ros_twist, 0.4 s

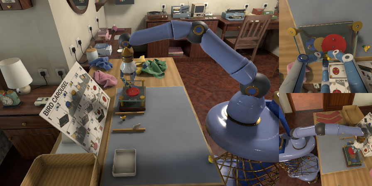R 610 -217 130, -2 -7 -100, 61 79 -6, 12, tips 0 -13 146, 13 7 146, -13 7 147. Base. Camera 557 602 648, 0 -81 -58, -100 2 -3

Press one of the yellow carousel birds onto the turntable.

twist: {linear: {x: 0.001, y: 0.002, z: -0.023}, angular: {x: 0.00, y: 0.00, z: 0.04}}
gripper: {position: 0.000}
thumb: {thumb_x: 0.000, thumb_y: 0.000, thumb_z: 0.000}
index: {index_x: 0.000, index_y: 0.000, index_z: 0.000}
middle: {middle_x: 0.000, middle_y: 0.000, middle_z: 0.000}
cmd_vel: {linear: {x: 0.000, y: 0.000}, angular: {z: 0.000}}
